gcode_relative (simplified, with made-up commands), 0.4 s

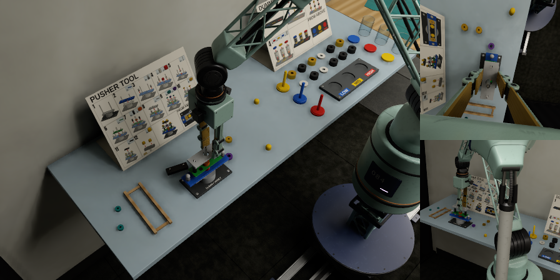R 630 -418 156, 0 0 -100, 0 100 0, 43. Base. Camera 1187 209 1197, -42 -48 -77, -75 66 0

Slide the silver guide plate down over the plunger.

G91 G1 X0.8 Y-0.8 Z-15.2 A0.0 B0.0 C0.0 S33.4
